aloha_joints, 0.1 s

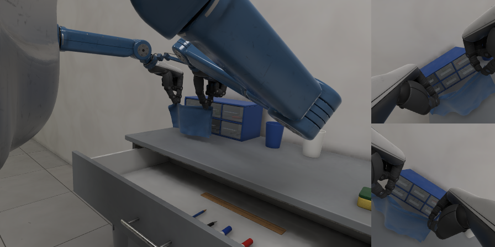R joints 37 52 -33 113 15 -96 75, 772 -456 316, 24 -9 -97, 69 -68 23, 0, tips 22 59 174, 25 78 176, 9 64 89, -14 61 79, -31 59 72. L joints 81 -6 -85 49 73 -37 15, 903 -331 317, 11 -24 -96, -69 68 -25, 0, tips 22 -55 177, 24 -71 178, 9 -64 89, -14 -61 79, -31 -59 72. Torso joints 399. Camera -266 -347 449, 98 -3 -20, -1 -100 5
[1.415, -0.112, -1.490, 0.858, 1.276, -0.640, 0.259, 0.00, 0.022, -0.055, 0.177, 0.024, -0.071, 0.178, 0.009, -0.064, 0.089, -0.014, -0.061, 0.079, -0.031, -0.059, 0.072, 0.654, 0.902, -0.577, 1.979, 0.266, -1.669, 1.315, 0.00, 0.022, 0.059, 0.174, 0.025, 0.078, 0.176, 0.009, 0.064, 0.089, -0.014, 0.061, 0.079, -0.031, 0.059, 0.072, 0.399]

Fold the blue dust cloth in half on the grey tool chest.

[1.413, -0.113, -1.490, 0.856, 1.275, -0.637, 0.259, 0.00, 0.026, -0.092, 0.160, 0.031, -0.034, 0.159, 0.009, -0.064, 0.089, -0.015, -0.060, 0.080, -0.030, -0.059, 0.072, 0.653, 0.902, -0.578, 1.977, 0.264, -1.667, 1.315, 0.00, 0.025, 0.087, 0.162, 0.028, 0.049, 0.163, 0.009, 0.064, 0.089, -0.014, 0.061, 0.079, -0.030, 0.059, 0.072, 0.399]
